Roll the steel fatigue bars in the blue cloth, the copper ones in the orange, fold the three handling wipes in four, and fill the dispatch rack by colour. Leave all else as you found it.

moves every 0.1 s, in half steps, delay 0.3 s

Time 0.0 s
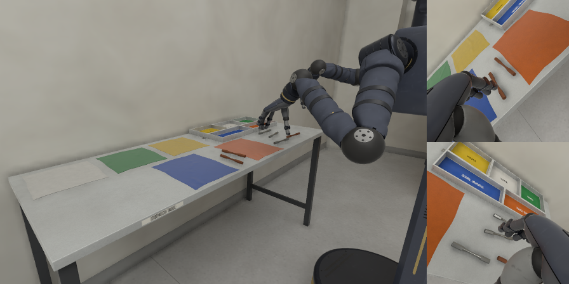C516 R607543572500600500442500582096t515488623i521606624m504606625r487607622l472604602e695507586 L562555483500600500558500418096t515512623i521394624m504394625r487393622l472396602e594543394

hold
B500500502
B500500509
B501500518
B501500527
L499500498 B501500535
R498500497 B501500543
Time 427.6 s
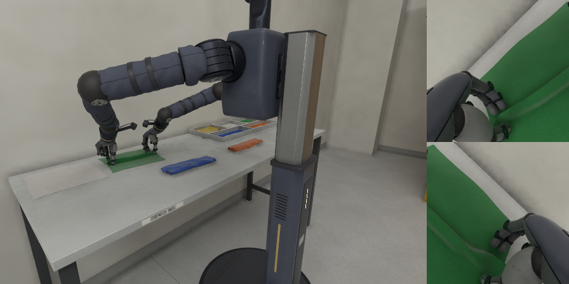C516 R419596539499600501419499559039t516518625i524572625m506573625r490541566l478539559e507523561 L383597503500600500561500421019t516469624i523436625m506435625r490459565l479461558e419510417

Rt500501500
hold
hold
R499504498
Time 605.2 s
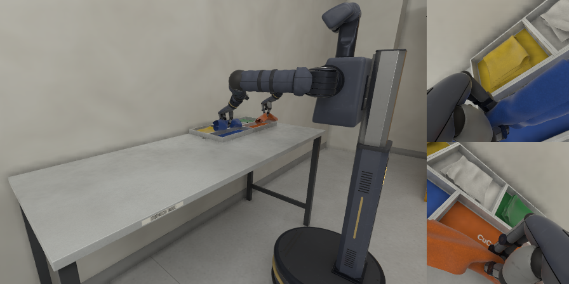C516 R590572669500600500427500568000t518534625i526548625m505547625r490543556l478542551e689528643 L519579614500600500577500437004t513469624i517448626m505452625r490457556l478458551e528509519

R485496536 L517496527
R486496535 L516498525
R487496532 L515498524
R488494531 L514496522
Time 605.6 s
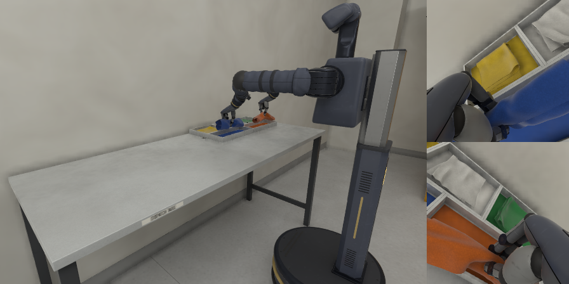C516 R587573677500600500427500568000t518534625i526548625m505547625r490543556l478542551e685530644 L523580621500600499578500437004t513469624i517448626m505452625r490457556l478458551e532510527

R489494528 L513496520
R491494524 L513496518
R493494518 L511496514500498500500
R497494510 L506496508
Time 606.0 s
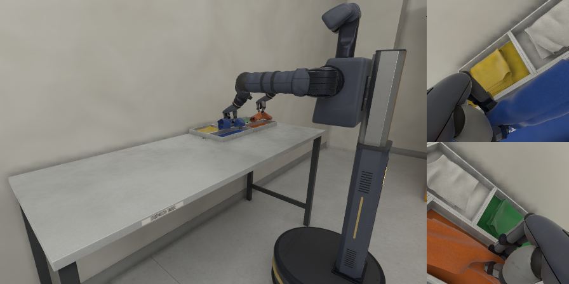C516 R584573685500600500427500568000t518534625i526548625m505547625r490543556l478542551e679530644 L526580627500600499578500437004t513469624i517448626m505452625r490457556l478458551e537511532

hold
L503494498
hold
hold
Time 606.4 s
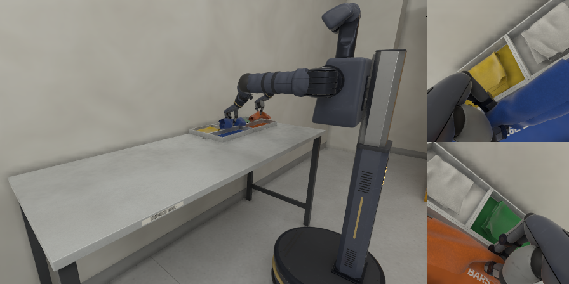C516 R582573689500600500427500568000t518534625i526548625m505547625r490543556l478542551e676531645 L527580630500600499579500438004t513469624i517448626m505452625r490457556l478458551e540512535

hold
L500496497
hold
hold
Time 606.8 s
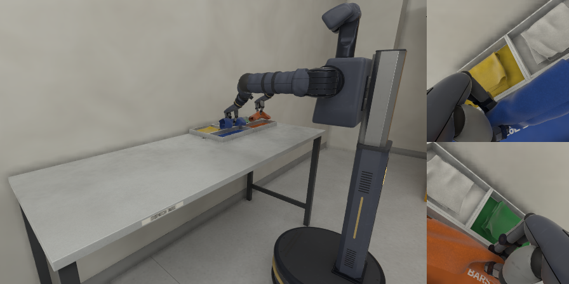C516 R582573689500600500427500568000t518534625i526548625m505547625r490543556l478542551e676531645 L527580629500600499578500438004t513469624i517448626m505452625r490457556l478458551e540512535

L500494497
hold
hold
hold
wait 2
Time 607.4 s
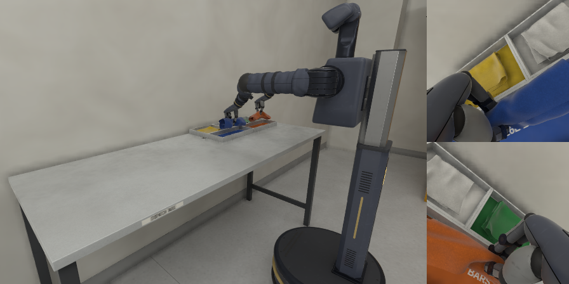C516 R582573689500600500427500568000t518534625i526548625m505547625r490543556l478542551e676531645 L527580629500600499578500438004t513469624i517448626m505452625r490457556l478458551e540512535

R500500497 L500502497
R499506496 L499506496
R498512497 L496510495
R495514496 L495512494
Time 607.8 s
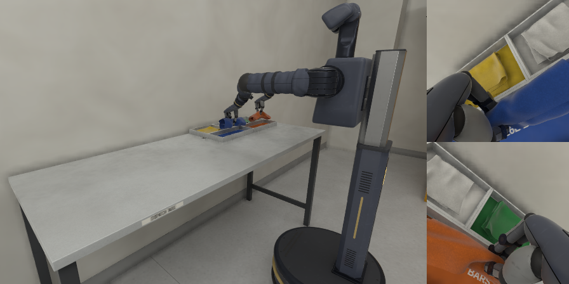C516 R582573689500600500427500568000t518534625i526548625m505547625r490543556l478542551e676531645 L527580629500600499578500438004t513469624i517448626m505452625r490457556l478458551e540512535

R496514495 L495514494
R496514495 L496514495
R500514497 L498514494
R500514497 L499512496
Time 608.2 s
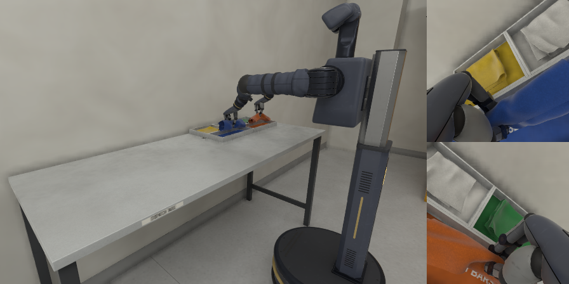C516 R581577688500600500427500568000t518534625i527548625m505547625r490543556l478542551e676532644 L526584628500600499578500438004t513469624i517448626m505452625r490457556l478458551e539514535

R500514497e500498500 L499510496
R499514496 L500510497
R500514497 L500512497
R500514497 L500512497
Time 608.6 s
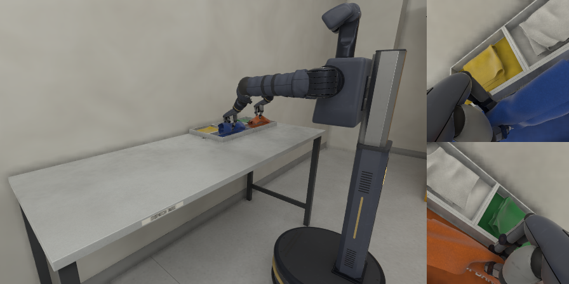C516 R581581688500600500427500568000t518534625i526548625m505547625r490543556l478542551e675534644 L526587628500600499578500438004t513469624i517448626m505452625r490457556l478458551e539516534

R502514499 L502510499
R500514497 L502508499
R500514497 L502508499
R500514497 L500508497e500518497
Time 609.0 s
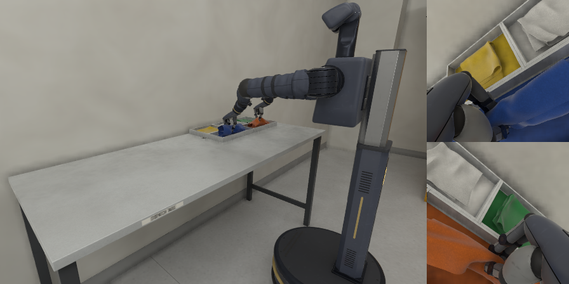C516 R581585688500600500427500568000t518534625i526548625m505547625r490543556l478542551e675534644 L525591628500600499579500438004t513469624i517448626m505452625r490457556l478458551e540518535

R502512499 L500508497e500522493
R502510499 L499506498e501518494
R502514496 L500506500e502510496
R503516498 L502506499e500506497
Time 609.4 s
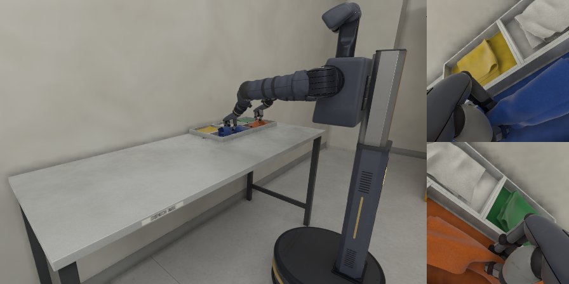C516 R581589688500600500427500568000t518534625i526548625m505547625r490543556l478542551e675536643 L526594628500600499578500438004t513469624i517448626m505452625r490457556l478458551e540521535

R503516498 Le500502500
hold
hold
hold
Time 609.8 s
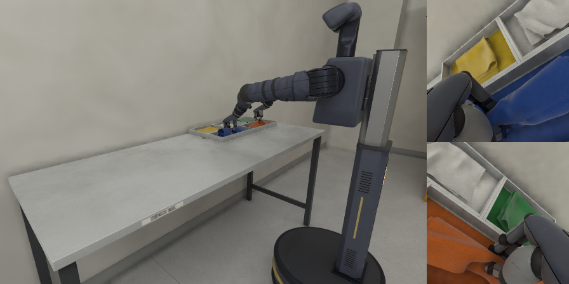C516 R581590688499600501427499568000t518534625i526548625m505547625r490543556l478542551e674536643 L526595627500600499578500438004t513469624i517448626m505452625r490457556l478458551e541524534

hold
hold
hold
hold
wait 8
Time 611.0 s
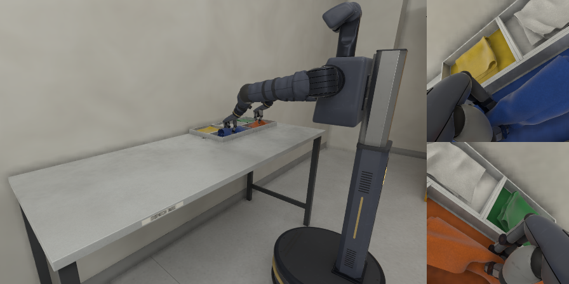C516 R580590688499600501427499568000t518534625i526548625m505547625r490543556l478542551e674536643 L526595627500600499578500438004t513469624i517448626m505452625r490457556l478458551e541524534

hold
hold
hold
hold
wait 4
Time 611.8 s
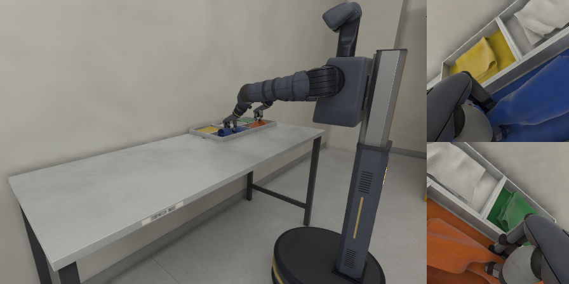C516 R580590688499600501427499568000t518534625i526548625m505547625r490543556l478542551e674536643 L526595627500600499578500438004t513469624i517448626m505452625r490457556l478458551e541524534

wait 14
R505512496 L500502503t504476492i503516494m500509495r500500501
R505510496 Lt503487497i505507497m501498498r500501504l501502502
R503506498 Lt502500500i505492499m501485500r500502508l500501505e500512497
R503502498 Lt502504501i502486499m502483500r500502505l500502505
R503500498 L497500500t502506501i501483499m502483501r500501503
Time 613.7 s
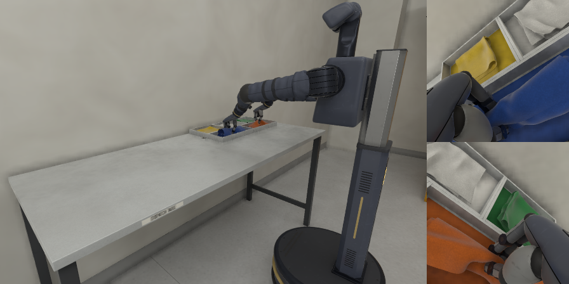C516 R581590688499600501427499568000t518534625i526548625m505547625r490543556l478542551e674536643 L526595627500600499578500438004t513469624i518448626m504452625r490457556l478458551e541524534

R502498499 Lt501506501i501485498m503489500r500500502l500500502
L500500500i501495499m502496500r500500502l501500502
R500498500 L500500500i500501500m500501500r500500502
Lt500499499m499503500r500500502l500500502
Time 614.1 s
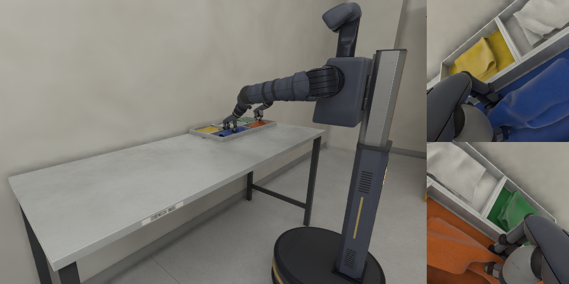C516 R581589687500600500427500568000t518534625i526548625m505547625r490543556l478542551e675536643 L525596628500600499578500438023t515473624i523436625m505435625r490459562l478461556e541526534

Lt500498499l500500502
hold
Lt500498500
L500500500t500498500
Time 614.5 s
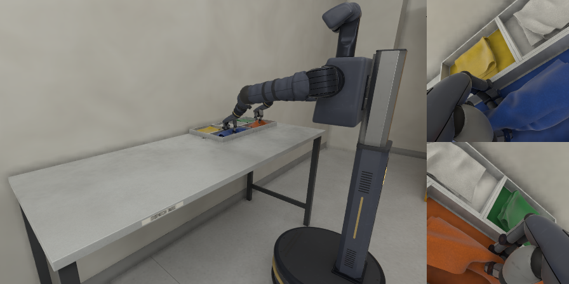C516 R581589687500600500427500568000t518534625i526548625m505547625r490543556l478542551e674536643 L525596628500600499578500438030t515476625i524432625m507431625r490459565l479461558e541526534

Lt500497500
L500500500
hold
hold
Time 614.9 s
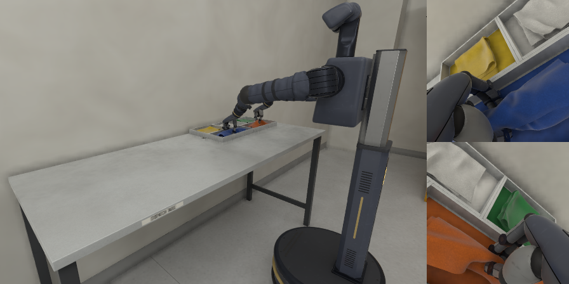C516 R581589687500600500427500568000t518534625i526548625m505547625r490543556l478542551e674536643 L525596628500600499578500438028t515475624i524432625m506432625r490459566l478461560e541526534

hold
R500500500t500526490i494491496m500491495r500500501l500500501 Lt499508500i500491500m500491500
Rt498510496i497503500m501506499r500500503l500500503 Lt499515499i500487500m500487500
Rt498492499i499519501m501520500r500499505l501498506 Lt500515499i500489500
Rt498484500i500522501m501525501r500498505l501497507 L500500500t500507500
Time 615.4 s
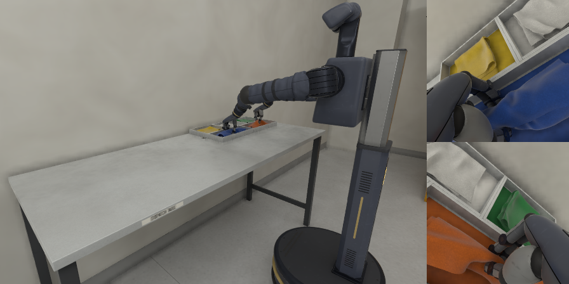C516 R581589687500600500427500568000t518534625i526548625m505547625r490543556l478542551e675536643 L525596628500600499578500438026t515474624i524432625m506432625r490459566l478461560e541526534

Rt499480500i500522499m501521500r500499504l500499503
Rt499489500i499512499m500511500l500500502
Rr500500502l500500502
Ri500501500r500500502l500500502
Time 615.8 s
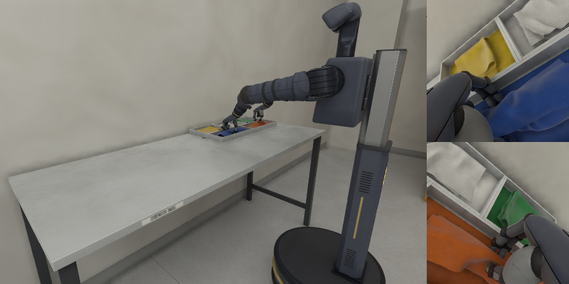C516 R581589688500600500427500568019t516530624i524563626m506564625r490542561l479540556e674536643 L525596628500600499578500438053t515488624i524420625m506420625r490459566l478461560e541526534

hold
Rr500500502l501500501
Rr500499501
Rr500499501
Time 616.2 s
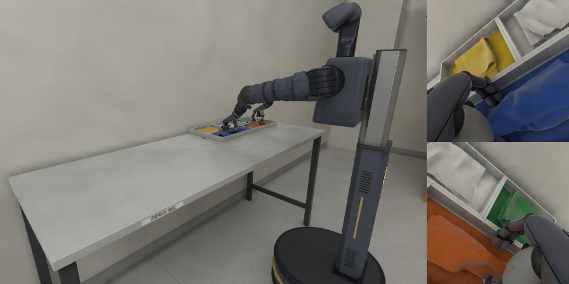C516 R581589687500600500427500568041t515519624i524575625m506575625r490542564l478540559e674536643 L525596628500600499578500438052t515487624i524420625m506420625r490459566l478461560e541526534

Rr500499501
hold
hold
Lm500499501
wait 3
R500496500t500492500i500508500m500508500 L500496500t500502500i500497500m500497500
R500490500 L499490498m500496500
R500486500 L499486498
R500486500 L500484500m500498499
R500484500 L501482502
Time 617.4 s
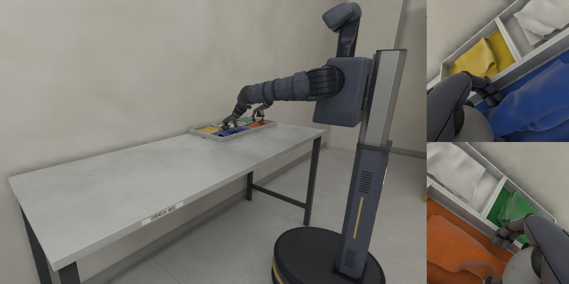C516 R581589688500600500427500568048t515515624i524579625m506579625r490540566l479539560e674536643 L525595628500600499578500438055t514488624i524418625m506418626r490459566l478461560e541526534

R500482500 L501482502m500501499
R499482498 L502480499m500501500
R499482498 L500478497
R500478497 L500476497
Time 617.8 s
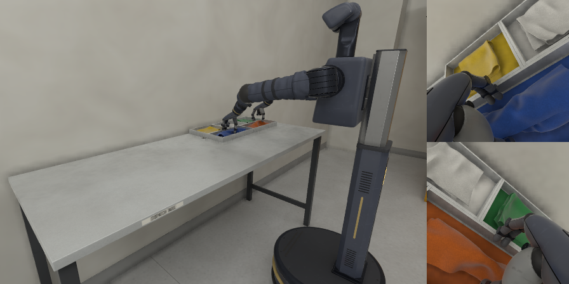C516 R581586688500600500427500568057t515511624i524582625m506583625r490540566l479539560e675535643 L525592628500600499578500438058t514489624i524417625m506416625r490459566l478461560e540524534

R502476496 L500472497
R503474498 L502468496
R503472498 L505466496
R502472496 L506464498
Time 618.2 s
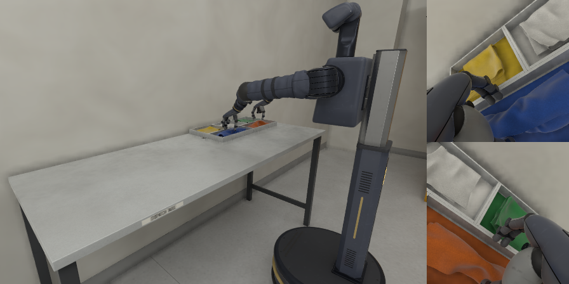C516 R581581687500600500427500568057t515511624i524582625m506583625r490540566l479539560e675534644 L526587628500600499578500438057t514489624i524417625m506417625r490459566l478461560e539522533

R503474498 L503464498
R503476498 L500468497
R503480498 L500474497
R500488497 L502486499
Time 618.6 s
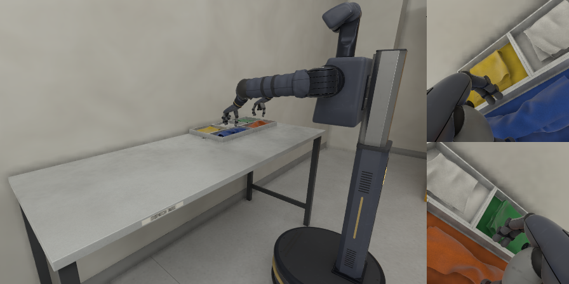C516 R582575687500600500427500568057t515511624i524582625m506583625r490540566l479539560e676532644 L526579627500600500578500438057t514489624i524417625m506417625r490459566l478461560e537518532

hold
L500500500
hold
R502500499t500496500i500504500m500504500 L500498497t501504500i500496500m500496500
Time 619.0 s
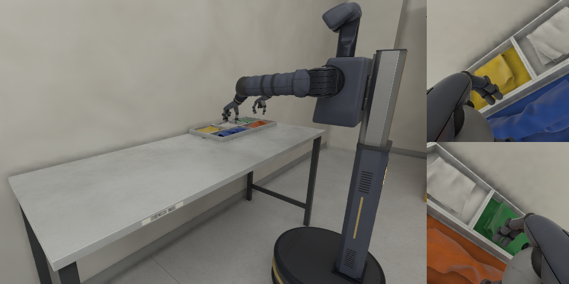C516 R582572686500600500427500568057t515511624i524582625m506583625r490540566l479539560e677530645 L527575627500600499578500438057t514489624i524417625m506417625r490459566l478461560e536516531

R508494491t500488500i500512500m500512500 L503492488t501513500i500488500m500488500
R514488482t501483501i500520500m500520500 L505486474500502500500t501519500i500480500m500480500
R519484476t501481499m500519500 L508482464t500519498i500483499m500481500
R524482472 L509480458500502500500e471482461
R527484470499500498500i500504499e532484499 L511480454500502500500t500505499i500497499e471480461
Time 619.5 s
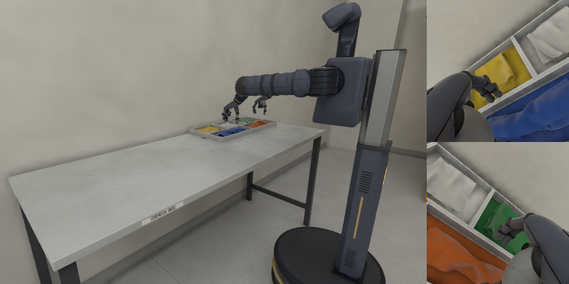C516 R583571685500600500427500568072t515504624i524591626m506590625r490540566l479539560e677530645 L527574625500600499578500438073t515497625i524409625m506409625r490459566l478461560e536515530

R526484468 L512480452500504500500e472480459
R526484468 L510480450e475488459
R528486467 L509486448499502498500e476492458
R527488465 L511486447499502498500e477486455
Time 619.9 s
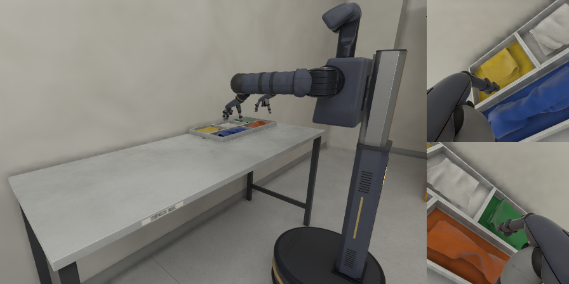C516 R588568679500600500427500568096t515488623i524604625m506606625r490540566l479539560e684528644 L529570616499600500577500436096t515512623i524397625m506394625r490459566l478461560e530512523

R527492463 L512490442499502498500
R529492459 L509488438500502500500
R531492455 L508488434500502500500
R533492453 L511490430499504498500
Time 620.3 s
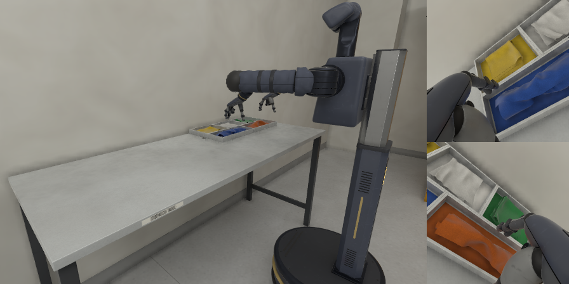C516 R594565672500600500427500568096t515488623i524605625m506606625r490540566l479539560e691525643 L532566604500600500576500435096t515512623i524394624m506394625r490459566l478461560e524509513

R533490453 L509492428
R532492452 L508492427
R532494452 L510490426498502501500e487488435
R532494452 L509490428e490486440
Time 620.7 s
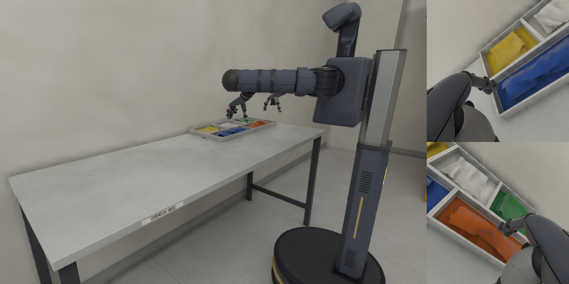C516 R601563662500600500427500568096t515488623i524605625m506606625r490540566l479539560e699522641 L534564590500600500575500433096t515512623i524394624m506394625r490459566l478461560e520508501

R531492455 L509492431499502498500e492492436
R526494458 L508494437e496498441
R524496462 L507494442499502498500e498496444
R521496467e520486490 L504494452
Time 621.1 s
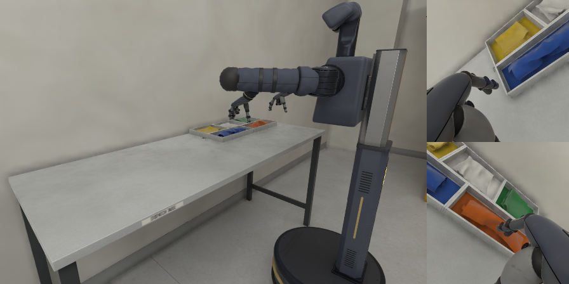C516 R608562652500600500427500568096t515488623i524605625m506606625r490540566l479539560e706517639 L536562574499600500574501433096t515512623i524394624m506394625r490459566l478461560e517506487

R520496473 L506496461
R511498484 L503498478498502501500
R504500495 L501500492
hold
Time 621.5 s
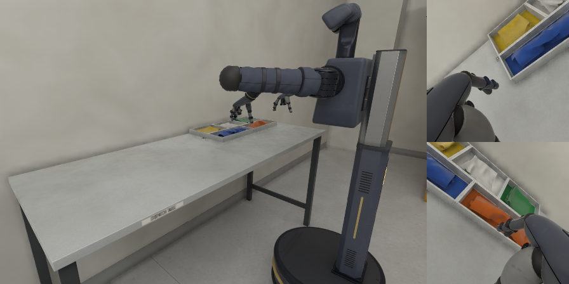C516 R613561644500600500427500568096t515488623i524605625m506606625r490540566l479539560e712514636 L537561562500600500573500432096t515512623i524394624m506394625r490459566l478461560e516505475

hold
L500500500
hold
hold
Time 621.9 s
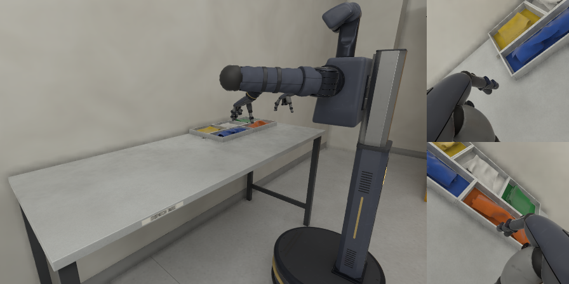C516 R614561643500600500427501568096t515488623i524605625m506606625r490540566l479539560e713513635 L537561560499600499572500431096t515512623i524394624m506394625r490459566l478461560e517505472

hold
hold
hold
hold
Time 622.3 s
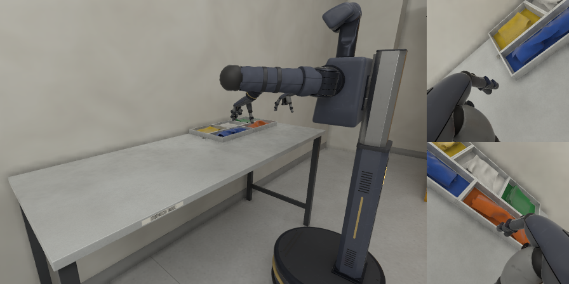C516 R614561643500600500427500568096t515488623i524605625m506606625r490540566l479539560e713513635 L537561560499600499572500431096t515512623i524394624m506394625r490459566l478461560e517505472

hold
hold
hold
hold
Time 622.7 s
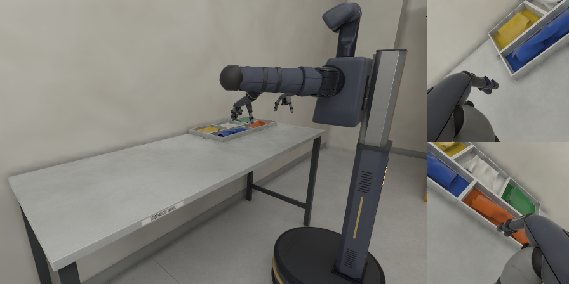C516 R614561643500600500427500568096t515488623i524605625m506606625r490540566l479539560e713513635 L537561560499600499573500431096t515512623i524394624m506394625r490459566l478461560e517505472

hold
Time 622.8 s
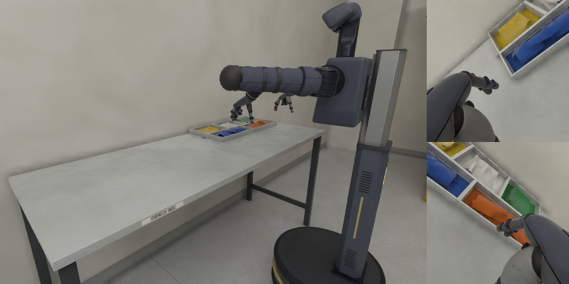C516 R614561643500600500427500568096t515488623i524605625m506606625r490540566l479539560e713513635 L537561560499600499573500431096t515512623i524394624m506394625r490459566l478461560e517505472

hold
hold
hold
hold
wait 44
done
